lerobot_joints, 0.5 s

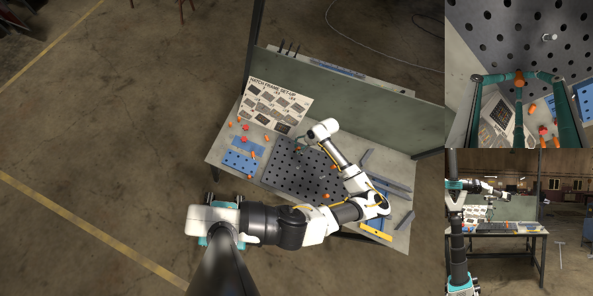R joints 37 70 -49 107 77 -84 -73, 480 -438 918, -1 9 -100, -24 97 9, 17, tips 0 -14 198, 13 8 199, -14 8 199. Torso joints 472. Base. Camera 33 -6 1971, 36 4 -93, 11 -99 -1
{"j1.pos": 37.5, "j2.pos": 70.4, "j3.pos": -48.6, "j4.pos": 106.9, "j5.pos": 76.8, "j6.pos": -83.8, "j7.pos": -73.0, "grip.pos": 10, "thumb_x.pos": 0.0, "thumb_y.pos": -14.1, "thumb_z.pos": 198.2, "index_x.pos": 13.1, "index_y.pos": 8.0, "index_z.pos": 199.0, "middle_x.pos": -13.5, "middle_y.pos": 8.1, "middle_z.pos": 199.2, "t1.pos": 471.5, "forward.pos": 0.0, "left.pos": 0.0, "turn_left.pos": 0.0}

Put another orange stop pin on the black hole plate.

{"j1.pos": 33.3, "j2.pos": 73.7, "j3.pos": -47.6, "j4.pos": 108.2, "j5.pos": 78.2, "j6.pos": -75.1, "j7.pos": -74.9, "grip.pos": 15, "thumb_x.pos": 0.0, "thumb_y.pos": 10.1, "thumb_z.pos": 189.2, "index_x.pos": -20.7, "index_y.pos": -11.8, "index_z.pos": 181.2, "middle_x.pos": 20.5, "middle_y.pos": -11.7, "middle_z.pos": 181.9, "t1.pos": 471.5, "forward.pos": 0.0, "left.pos": 0.0, "turn_left.pos": 0.0}
